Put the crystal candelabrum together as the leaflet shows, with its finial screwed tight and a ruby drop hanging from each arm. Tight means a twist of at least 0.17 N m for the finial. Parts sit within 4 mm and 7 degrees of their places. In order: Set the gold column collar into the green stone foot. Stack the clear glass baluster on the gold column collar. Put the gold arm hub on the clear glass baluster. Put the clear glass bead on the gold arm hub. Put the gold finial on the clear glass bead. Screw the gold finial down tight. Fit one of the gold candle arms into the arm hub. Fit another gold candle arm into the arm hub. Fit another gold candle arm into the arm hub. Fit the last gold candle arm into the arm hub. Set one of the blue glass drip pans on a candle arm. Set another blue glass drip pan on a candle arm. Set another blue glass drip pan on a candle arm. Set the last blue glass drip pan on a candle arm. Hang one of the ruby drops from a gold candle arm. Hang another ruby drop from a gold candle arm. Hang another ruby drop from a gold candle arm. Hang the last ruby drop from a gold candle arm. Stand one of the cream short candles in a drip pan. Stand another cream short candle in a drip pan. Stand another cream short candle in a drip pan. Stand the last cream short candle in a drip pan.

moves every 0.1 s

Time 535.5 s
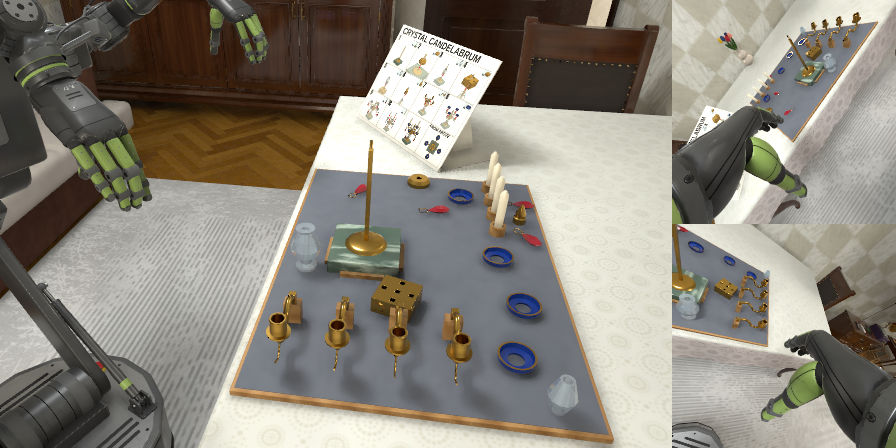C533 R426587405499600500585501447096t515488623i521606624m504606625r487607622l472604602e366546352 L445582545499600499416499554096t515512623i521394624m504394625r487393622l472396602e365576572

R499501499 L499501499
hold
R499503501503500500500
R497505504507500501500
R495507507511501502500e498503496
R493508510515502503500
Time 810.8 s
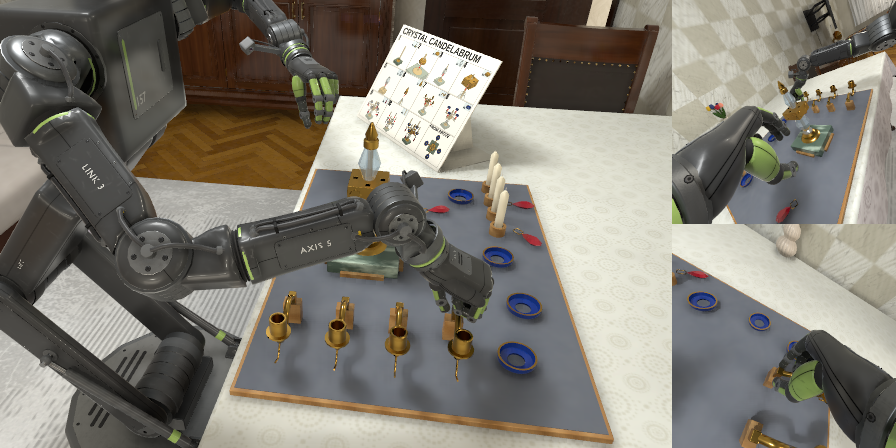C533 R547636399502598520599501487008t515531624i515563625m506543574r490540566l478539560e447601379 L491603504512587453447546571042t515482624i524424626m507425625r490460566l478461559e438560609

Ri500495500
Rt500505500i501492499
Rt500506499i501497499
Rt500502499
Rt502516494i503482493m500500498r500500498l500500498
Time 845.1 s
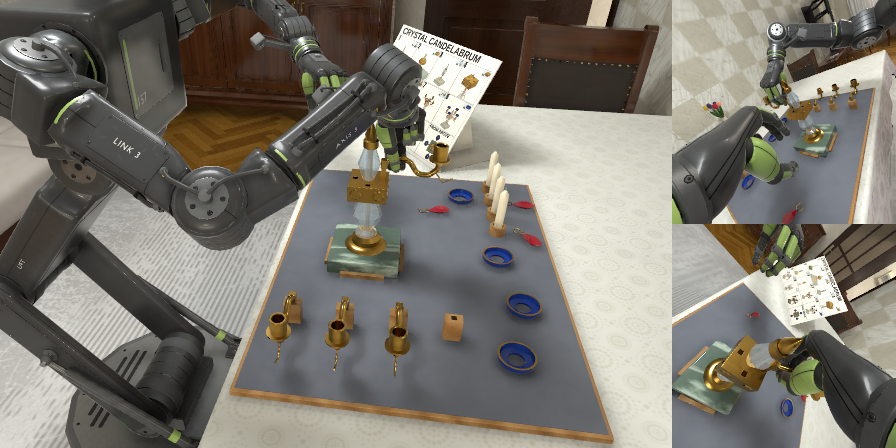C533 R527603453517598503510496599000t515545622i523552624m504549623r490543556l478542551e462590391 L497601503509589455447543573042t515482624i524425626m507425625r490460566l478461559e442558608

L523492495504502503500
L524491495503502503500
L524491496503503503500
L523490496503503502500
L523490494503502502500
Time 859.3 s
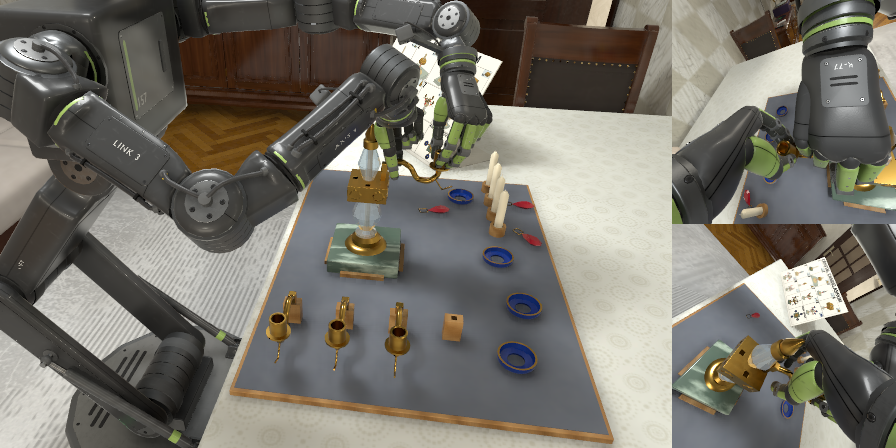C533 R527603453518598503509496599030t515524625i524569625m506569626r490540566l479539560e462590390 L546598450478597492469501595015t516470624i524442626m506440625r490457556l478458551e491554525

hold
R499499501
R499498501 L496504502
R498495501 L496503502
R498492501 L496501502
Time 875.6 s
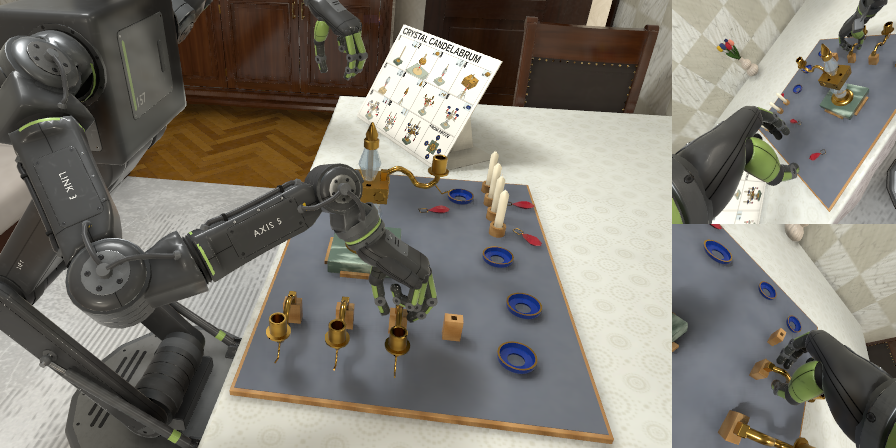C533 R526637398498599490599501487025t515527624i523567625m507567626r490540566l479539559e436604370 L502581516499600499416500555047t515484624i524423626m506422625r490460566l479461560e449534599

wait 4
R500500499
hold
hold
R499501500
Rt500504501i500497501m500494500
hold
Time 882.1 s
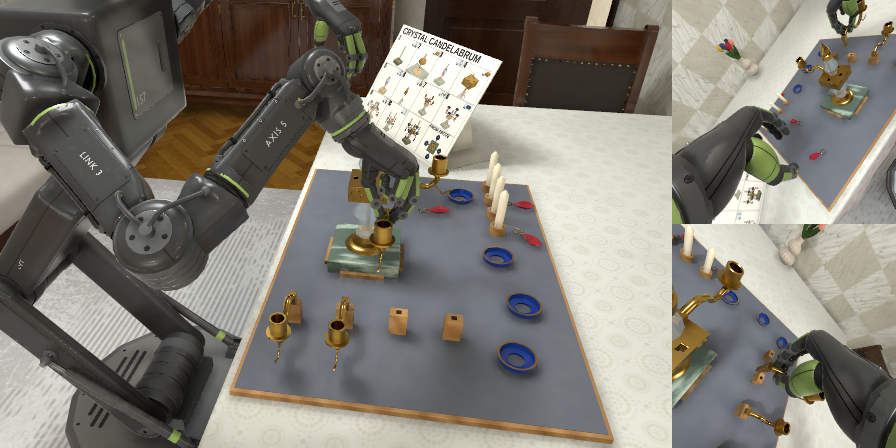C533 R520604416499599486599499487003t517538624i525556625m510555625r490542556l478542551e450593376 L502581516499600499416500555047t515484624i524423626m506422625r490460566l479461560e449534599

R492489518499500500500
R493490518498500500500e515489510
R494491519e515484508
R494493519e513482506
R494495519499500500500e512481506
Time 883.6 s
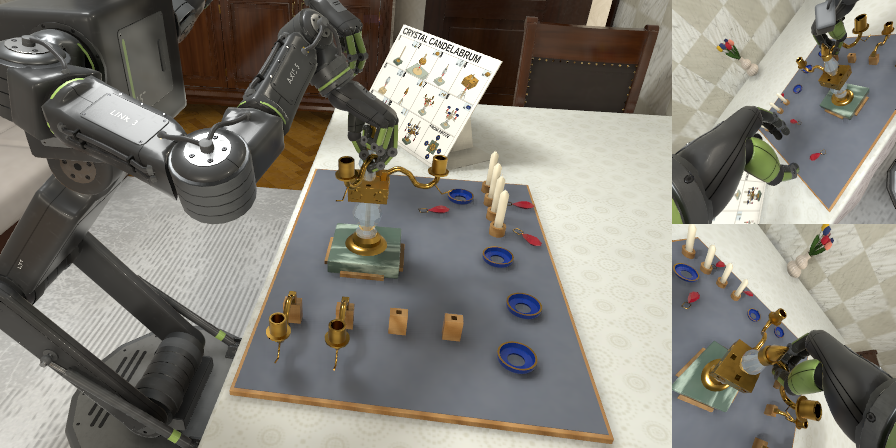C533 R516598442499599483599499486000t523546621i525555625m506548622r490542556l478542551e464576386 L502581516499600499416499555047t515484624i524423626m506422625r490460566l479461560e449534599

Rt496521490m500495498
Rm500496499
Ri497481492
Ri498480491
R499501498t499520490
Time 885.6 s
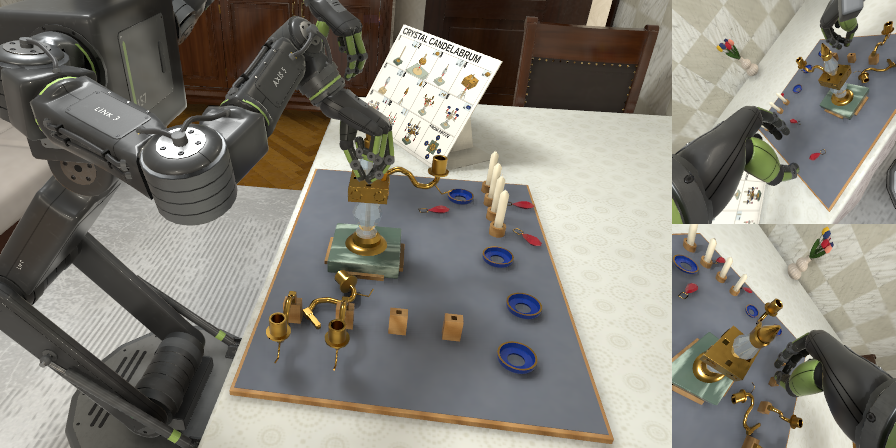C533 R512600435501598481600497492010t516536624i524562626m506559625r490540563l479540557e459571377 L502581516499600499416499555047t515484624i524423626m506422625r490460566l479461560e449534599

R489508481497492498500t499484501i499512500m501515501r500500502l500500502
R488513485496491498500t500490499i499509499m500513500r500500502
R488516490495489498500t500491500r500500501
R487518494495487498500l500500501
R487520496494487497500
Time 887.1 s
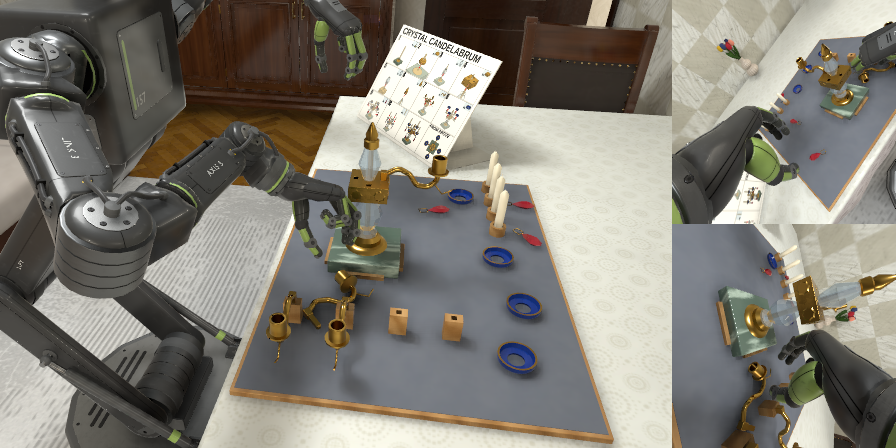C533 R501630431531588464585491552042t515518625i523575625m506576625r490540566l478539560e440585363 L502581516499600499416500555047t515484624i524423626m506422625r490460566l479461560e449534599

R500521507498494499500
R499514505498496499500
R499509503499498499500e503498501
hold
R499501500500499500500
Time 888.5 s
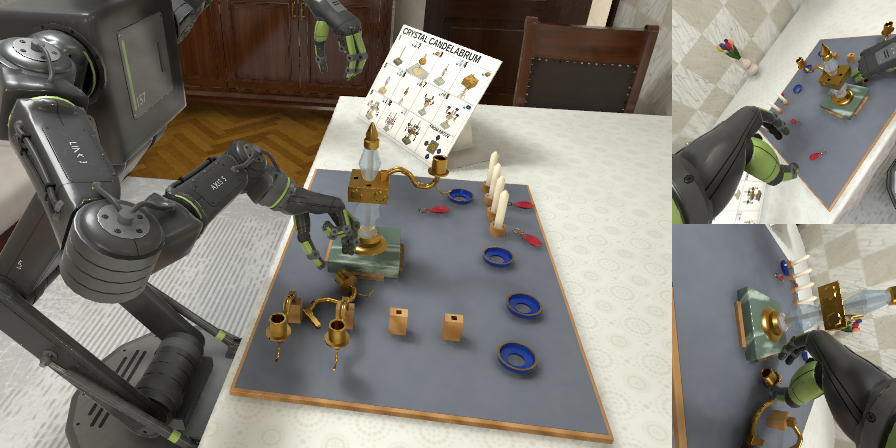C533 R501637433534587464581492558042t515518625i523575625m506576625r490540566l478539560e440587364 L502581516499600499416500555047t515484624i524423626m506422625r490460566l479461560e449534599

R500503500m500499500
R502505499
R503506498i500499500
R502508497
R502509496t500502499i500501500
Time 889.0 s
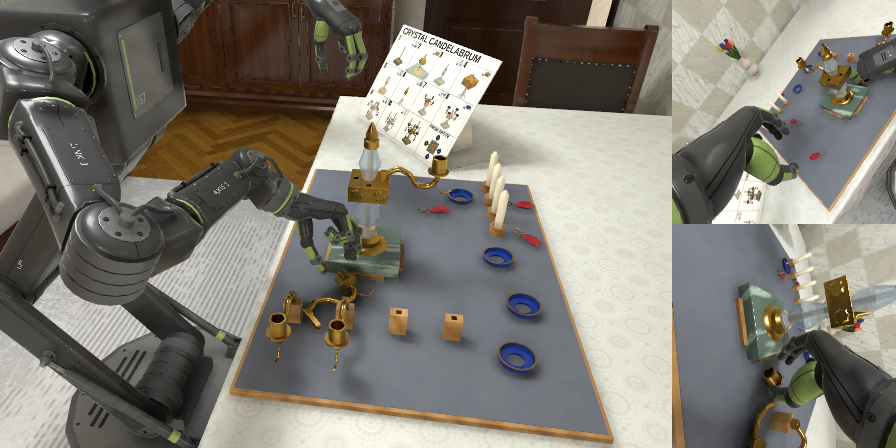C533 R503639432534587464581492558041t515518625i523575625m506575625r490540566l478539560e440588364 L502581516499600499416500555047t515484624i524423626m506422625r490460566l479461560e449534599

R503510496t500501499i500499500
R503509497t500501500i501500500
R503509497t500505500i500498500m500498500r500500499l501500499
R503509496t500499500i500501500m500501500r500501500l501500500
R503508496t500504500i500497500m500498500l500500499
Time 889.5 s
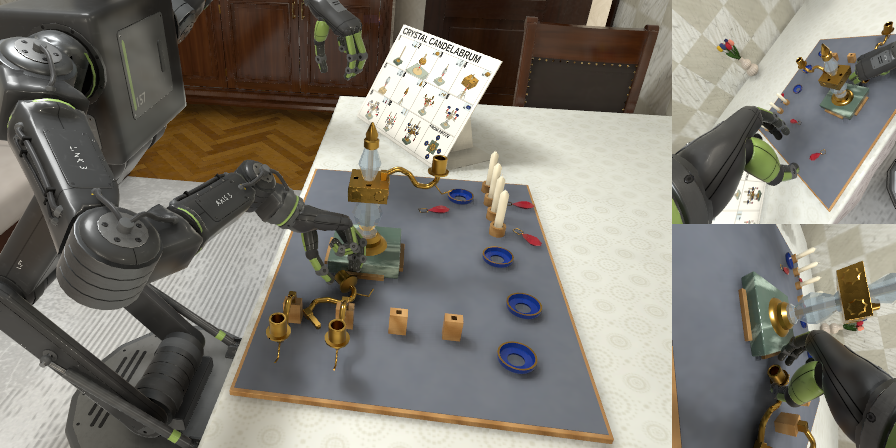C533 R505644431534587464581492558038t515521624i524574625m506574625r490540566l479539559e439590364 L502581516499600499416500555047t515484624i524423626m506422625r490460566l479461560e449534599

R502507497t500498500i500499500m500499500r500500501l500501500
R500506498m500499500
R500504499i500501500l500500501
hold
hold
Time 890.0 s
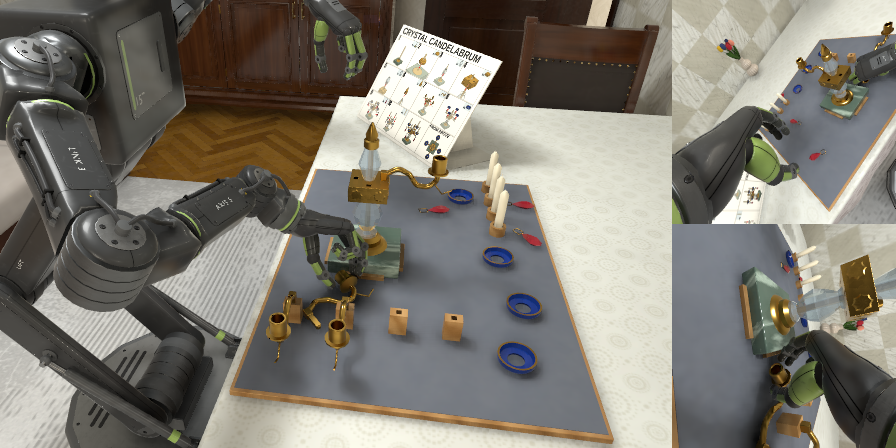C533 R505645430535587464581491558038t515520624i523572625m506573625r490540566l479539560e438590364 L502580516499600499416499555047t515484624i524423626m506422625r490460566l479461560e449534599

R499503499
hold
R498507499
R498504500t500506499i500498500m500498499r500500499l500500499
R498505500t501513498i500495500m500494499r500500497l501500497
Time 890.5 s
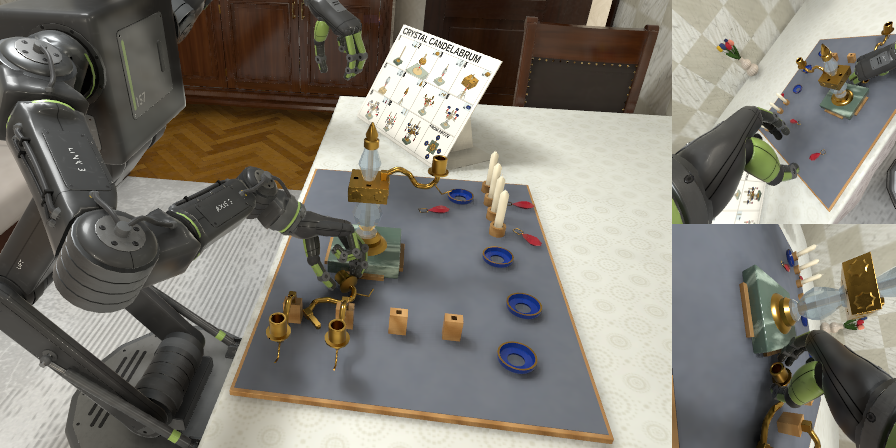C533 R505646430535587464581491558033t515523624i523571625m506572624r490540566l478539559e438590364 L502581516499600499416500555047t515484624i524423626m506422625r490460566l479461560e449534599

Rt502520495i500491498m500491497
Rt500496501i501502500m500501501r500500501l500500501
Rt499490502i501506501m500504501l500500502
Rt499488503m500504502
Rt500502501i501504501m500497501
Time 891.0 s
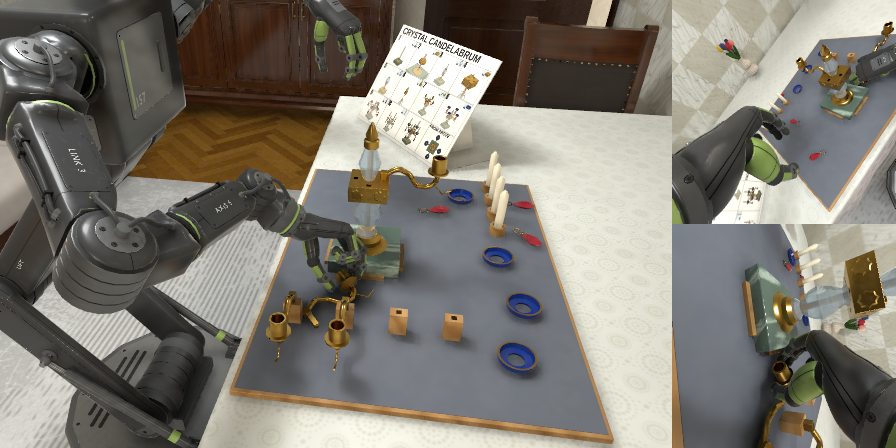C533 R505646429534587464581492558035t515521625i523569625m506572626r490540566l479539559e438591364 L502581516499600499416500555047t515484624i524423626m506422625r490460566l479461560e449534599

Rt500506500i501502500
Rt500508499m500497499
Rt500507499m500501499
Rt500505500
Rm500501500
Rt500503500
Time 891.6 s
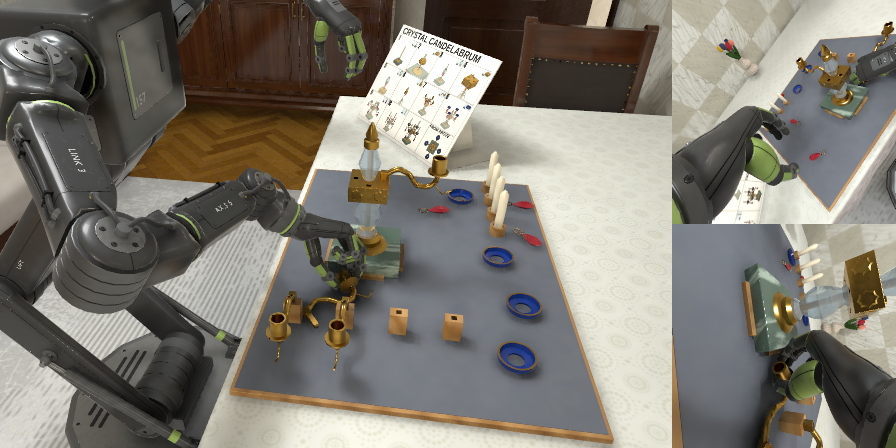C533 R505646429534587464581492558023t515532625i523569625m506570625r490540566l479539559e438591364 L502581516499600499416500555047t515484624i524423626m506422625r490460566l479461560e449534599

Rt500504499i500500501m500498500
Rt501515495i499494499m500493498r500500498l500500498
Rt503525490i499488497m500488496r500500497
Rt503527488i499486496m499486495r500500497l501500497
Rt502523490i499488496m499487495r500500497
Rt502525489i499486496m499485494r500500497l501501497
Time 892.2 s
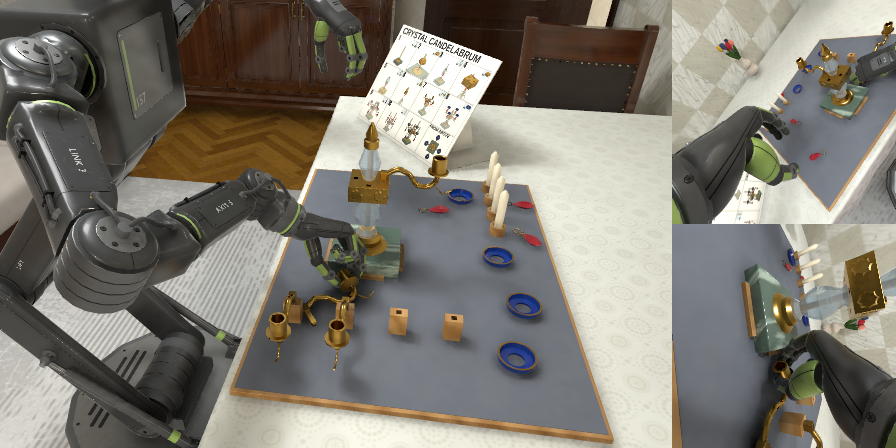C533 R505646430534587464581492558019t516535623i523568625m506569625r490540563l479539556e438591364 L502581516499600499416500555047t515484624i524423626m506422625r490460566l479461560e449534599

Rr500500497
Rr500500497l500500498
Rr500500497l500500498
hold
hold
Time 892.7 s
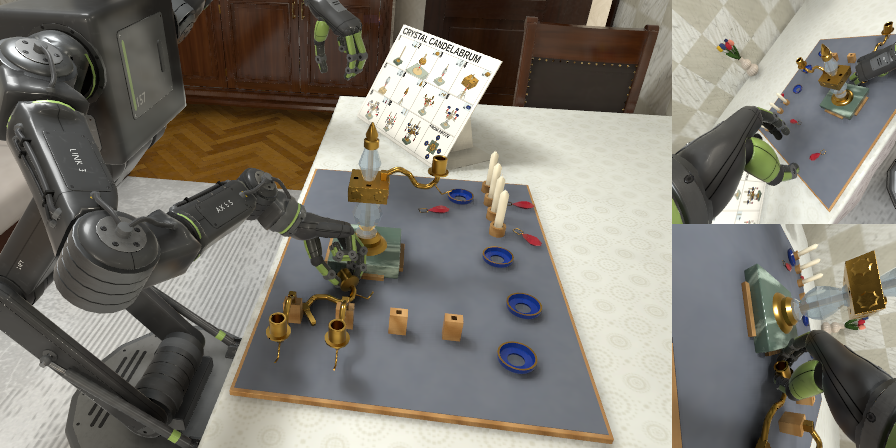C533 R505646430534587464581492558018t515536623i523567625m506570625r490541558l479540552e438591364 L502581516499600499416500555047t515484624i524423626m506422625r490460566l479461560e449534599

Rt503524490r499501499l500501499
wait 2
R500500501r500501499l500501499
R501499502
R501497502
R502495502m500484493r500502499
R502493501
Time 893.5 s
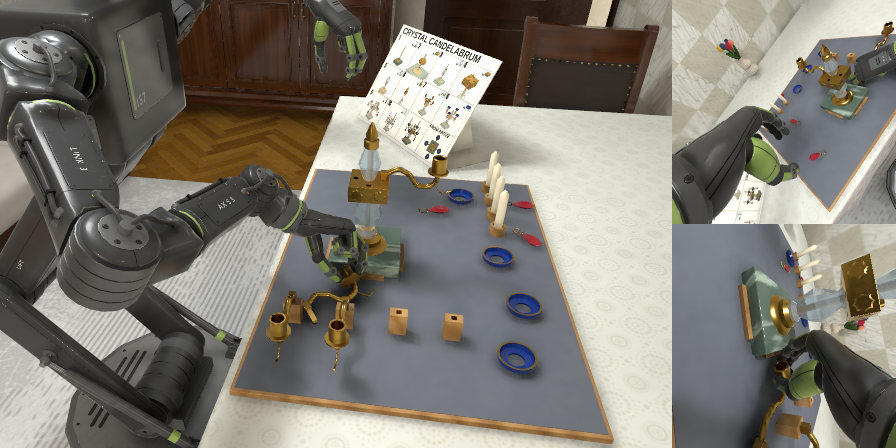C533 R506645430534587464581492558018t516536623i524567625m506570625r490543556l478542551e439590364 L502581516499600499416500555047t515484624i524423626m506422625r490460566l479461560e449534599

R502491500t501516494i498491497m500488495
R501489499t500515495i498493498
R501488499
R500488499
R499488499t501517494i500492498
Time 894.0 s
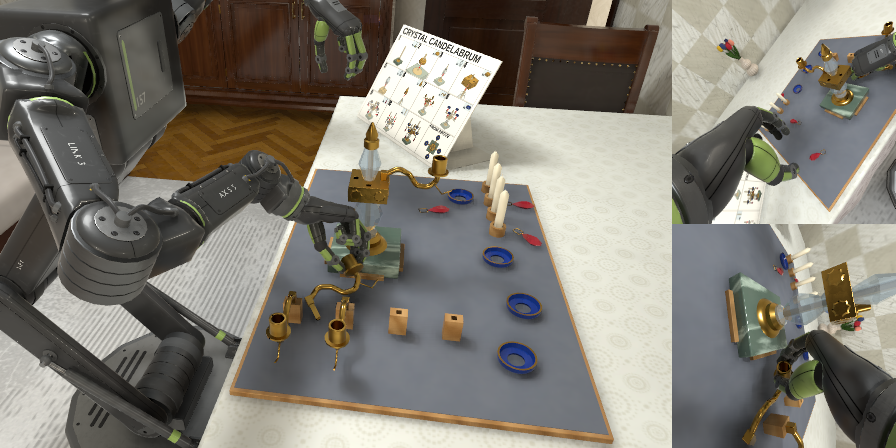C533 R507638430534587464581492558016t516536623i523565624m506567624r490543556l478542551e440588364 L502581516499600499416500555047t515484624i524423626m506422625r490460566l479461560e449534599

R499487499e503487497
R499487499t501520492i499492497m500488496
R499487499t501523491i499491497m499487496
R499487499t501525489i498489497m499486495
R499487499
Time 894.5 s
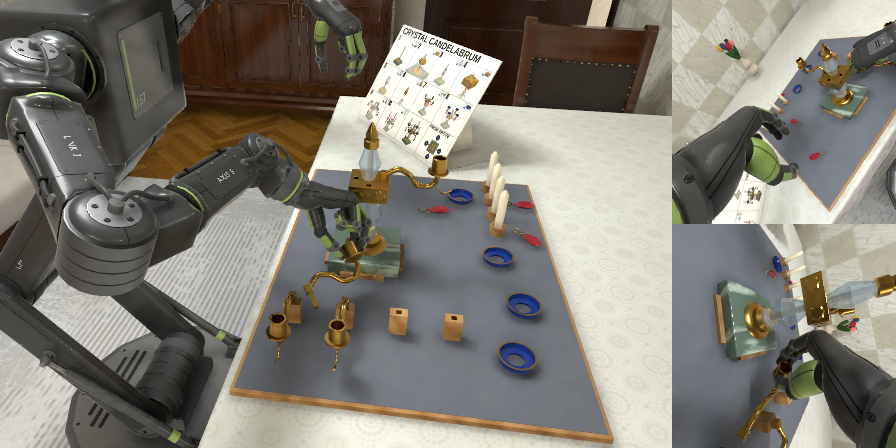C533 R507631430534587464581492558014t516536623i523564624m506567624r490543556l478542551e440583363 L502581516499600499416500555047t515484624i524423626m506422625r490460566l479461560e449534599

R499489500t501525489m500485494
R499492500i499489496
R499495499
hold
hold
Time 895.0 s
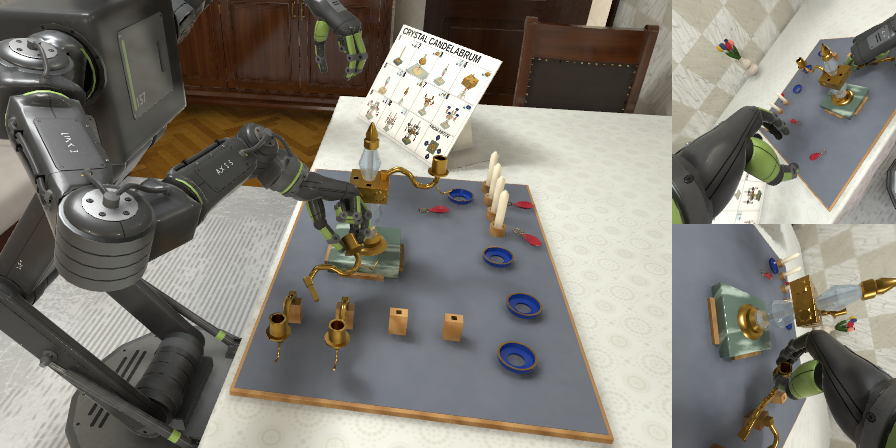C533 R507628430534587464581492558014t516536624i523563624m506567624r490543556l478542551e440581362 L502581516499600499416500555047t515484624i524423626m506422625r490460566l479461560e449534599

hold
R499499499
R498496499
R496491499501499501500
R494487499501498502500
R493484498501497502500t500526489
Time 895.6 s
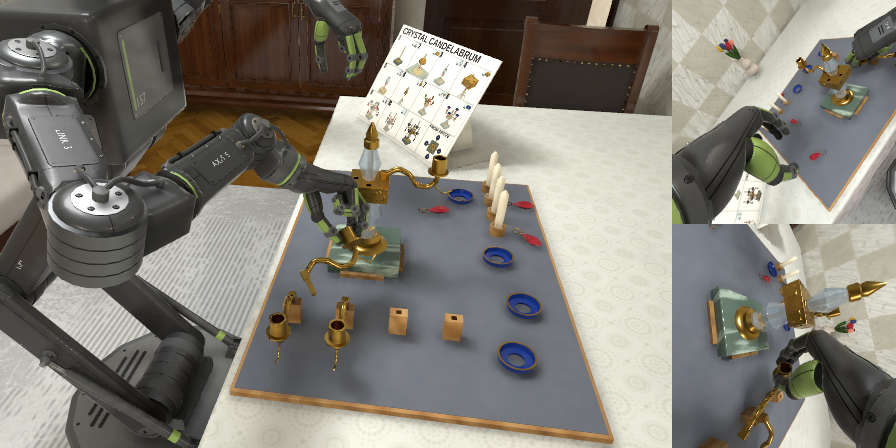C533 R505623429534588466580493559014t516536624i523563624m506567624r490543556l478542551e439579361 L502581516499600499416500555047t515484624i524423626m506422625r490460566l479461560e449534599

R493483497501497503500
R492484498501497504500
R492485499502496504500
R493487500502496504500
R494488500502495504500
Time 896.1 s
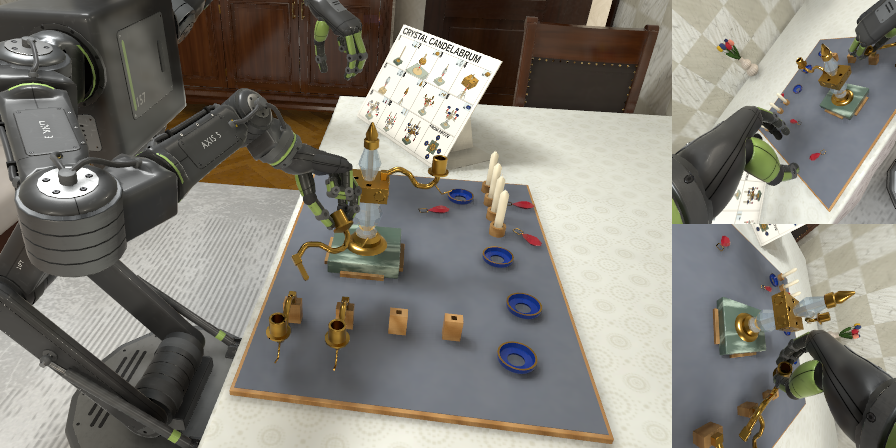C533 R501615429530591471576496565014t516536624i523563624m506567624r490543556l478542551e436573358 L502581516499600499416500555047t515484624i524423626m506422625r490460566l479461560e449534599

R494490502502494505500e497484496
R494491502502494506500
R494492502503494506500
R494493502503494506500
R493493502503494506500
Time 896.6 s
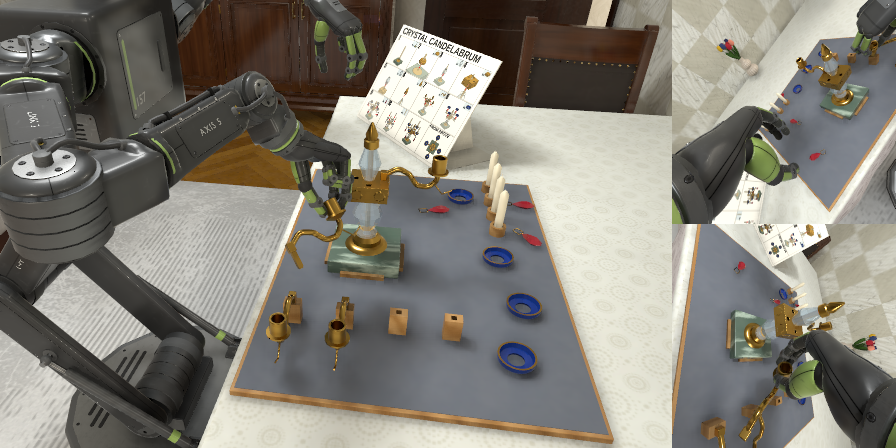C533 R498610430523595478568500573014t516536624i523563624m506567624r490543556l478542551e434568356 L502581516499600499416500555047t515484624i524423626m506422625r490460566l479461560e449533599

R493492503503494506500
R493492503503494506500
R493492503502493506500
R493492503502493506500
R494493504503494506500
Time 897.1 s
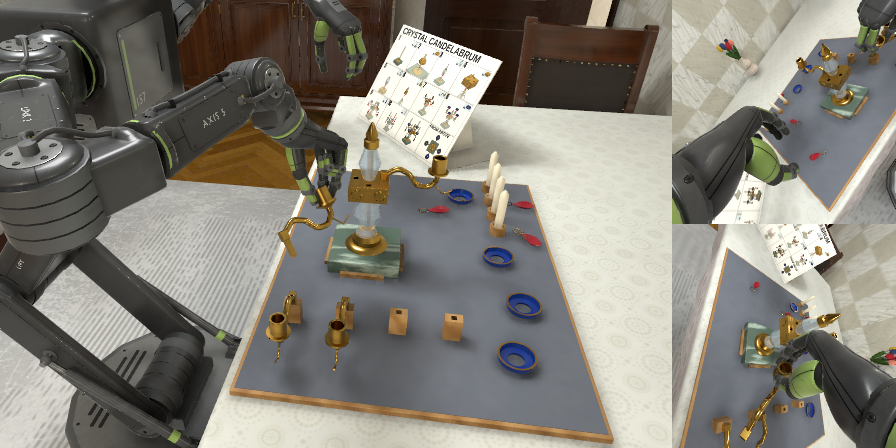C533 R495606432514598485559504581014t516536624i523563624m506567624r490543556l478542551e433565355 L502581516499600499416500555047t515484624i524423626m506422625r490460566l479461560e449533599

R494494504503494506500
R493493503503494506500
R494492502502494506500
R494492502502494506500
R494493503503493506500
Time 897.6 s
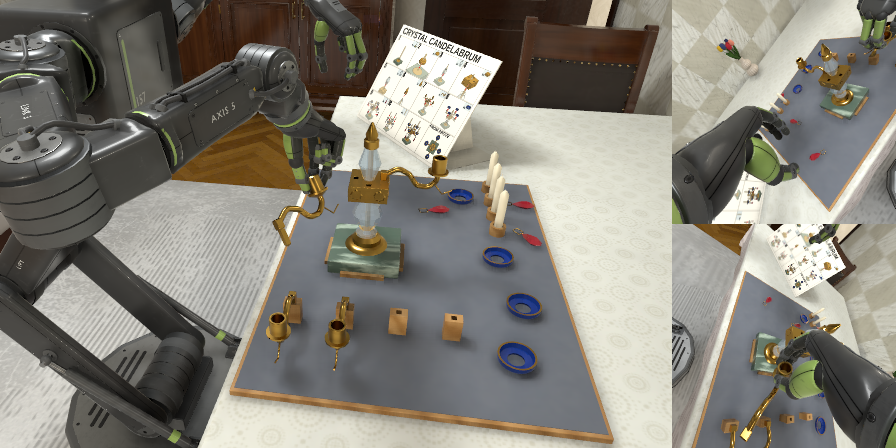C533 R491602434504600491548505587014t515536624i523563624m506567624r490543556l478542551e434564356 L502581516499600499416500555047t515484624i524423626m506422625r490460566l479461560e449533599

R494494504503493506500
R494494504503494506500
R494493505502494506500
R495494506502494506500
R495494508503494506500
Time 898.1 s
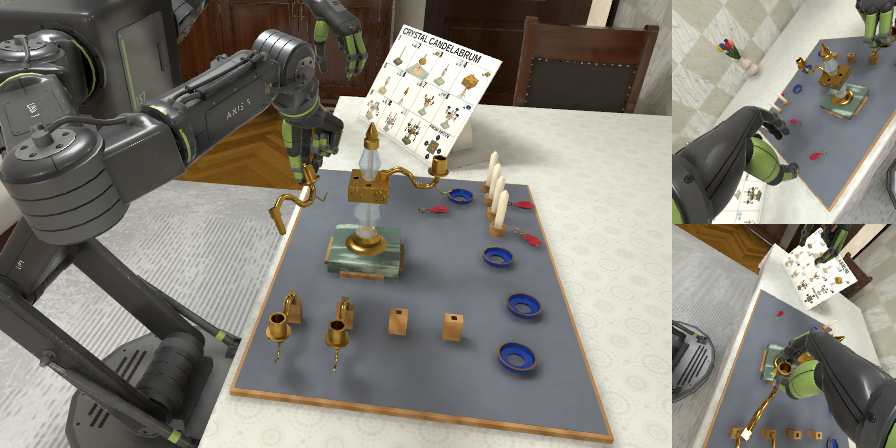C533 R488598437494600497537505593014t515536624i523563624m506567624r490543556l478542551e437563357 L502581516499600499416500555047t515484624i524423626m506422625r490460566l479461560e449533599

R496495510503494506500e512495507
R497496512502493506500
R498496513502493506500
R498496515503494506500
R499497516503494506500
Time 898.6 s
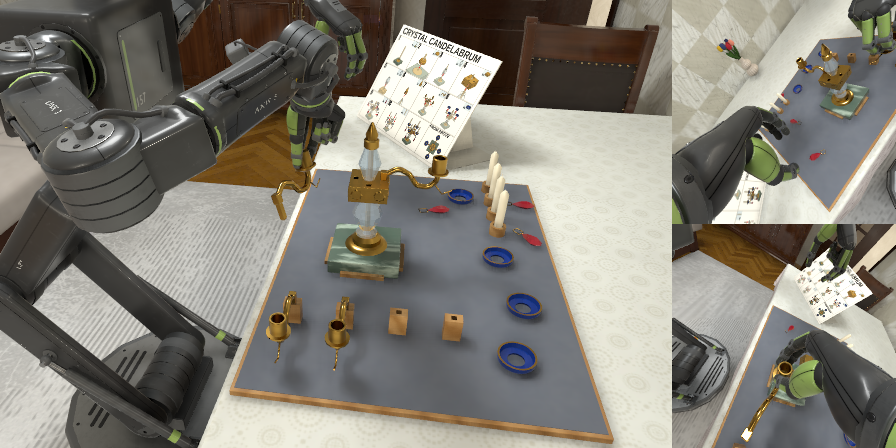C533 R487596445483598500524504597014t515536624i523563624m506567624r490543556l478542551e444563362 L502581516499600499416500555047t515484624i524423626m506422625r490460566l479461560e449534599

R499497516503494506500
R499497516503494506500
R499497516502494506500
R499498516502493506500
R499498516503493505500
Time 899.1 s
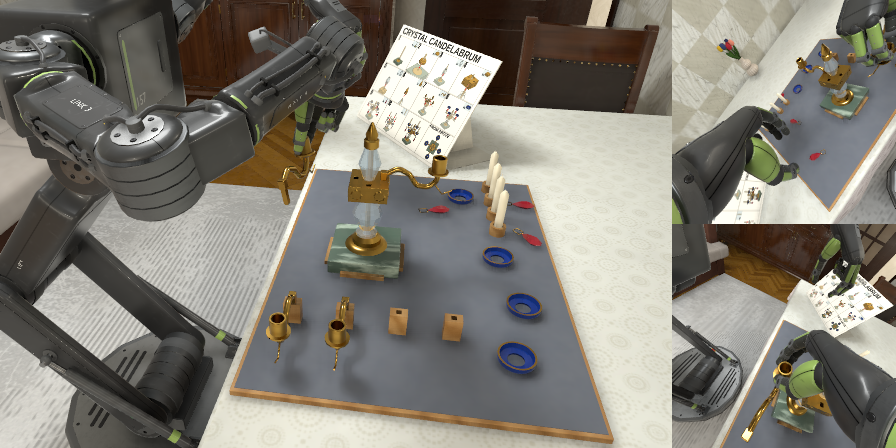C533 R487594454471596502512501599014t515536624i523563624m506567624r490543556l478542551e453565370 L502581516499600499416500555047t515484624i524423626m506422625r490460566l479461560e449534599

R499498516503494505500e514497515
R499497515503494506500
R499497515502494506500
R500497516502494506500
R499497515502494505500
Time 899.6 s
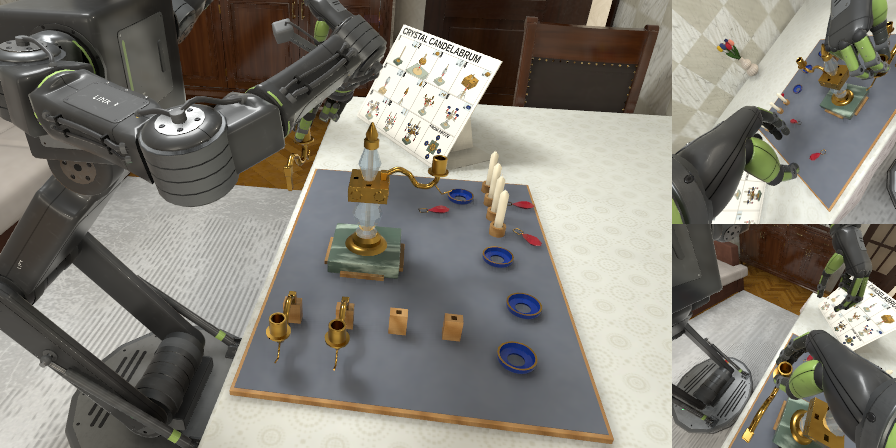C533 R486592463461592503501497600014t515536624i523563624m506567624r490543556l478542551e461566379 L502581516499600499416500555047t515484624i524423626m506422625r490460566l479461560e449534599

R498498513502495504500
R498499508502497503500
R498500504501498502500
R499500501
hold
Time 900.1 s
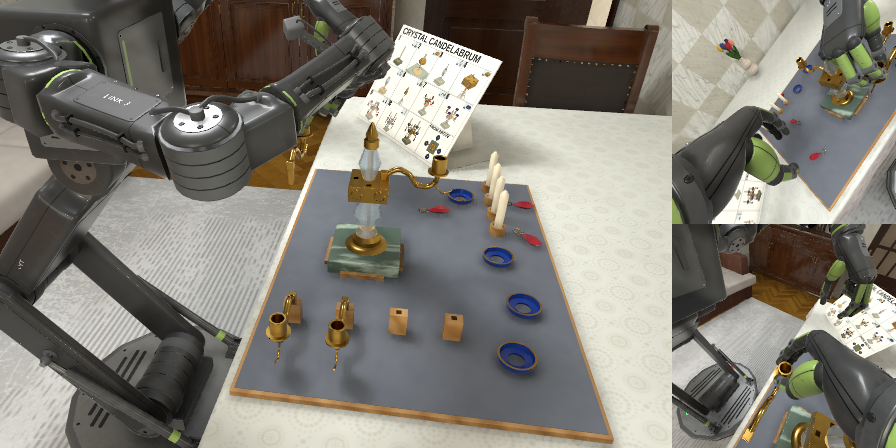C533 R486591466457590503496495600014t515536624i523563624m506567624r490543556l478542551e464567383 L502581516499600499416500555047t515484624i524423626m506422625r490460566l479461560e449534599

hold
B501501500
B507506500
B518516500
B528526500
B533531500
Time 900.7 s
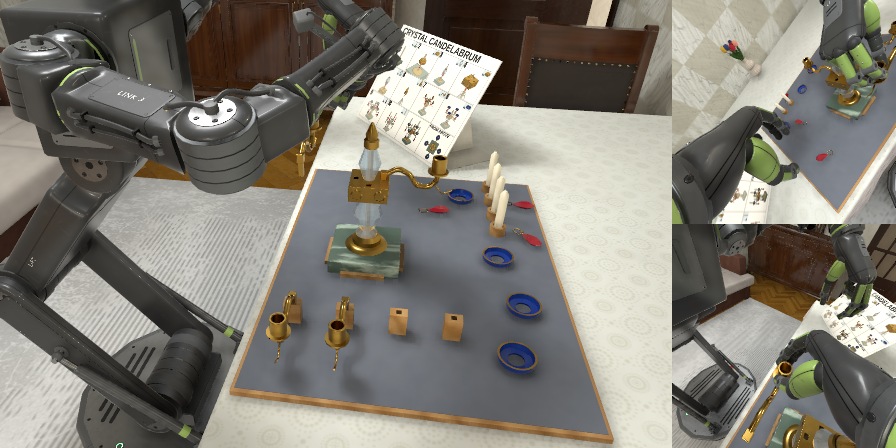C533 R492590470458591503496495600014t515536624i523563624m506567624r490543556l478542551e472566389 L508579520500600500416500555047t515484624i524423626m506422625r490460566l479461560e457533604

B531528500
B523520500
B510509500
hold
hold
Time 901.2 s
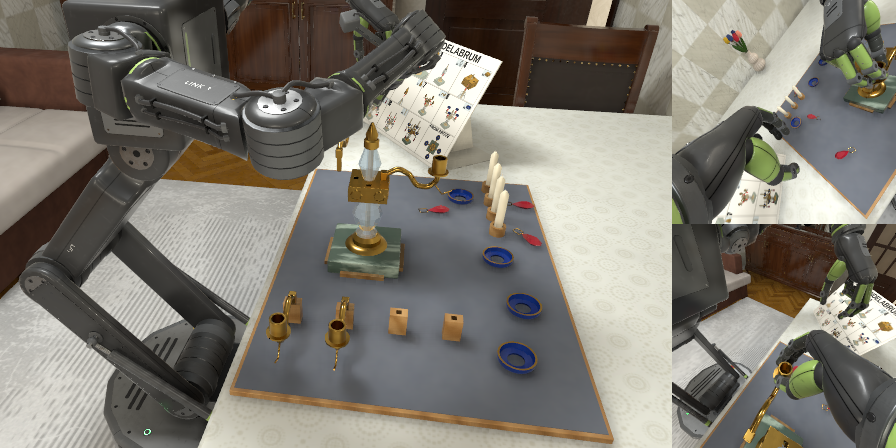C533 R505591479457590502496495600014t514536624i523563624m506567624r490543556l478542551e482567395 L521581529499600499416499555047t515484624i524423626m506422625r490460566l479461560e468533611

hold
hold
hold
hold
hold
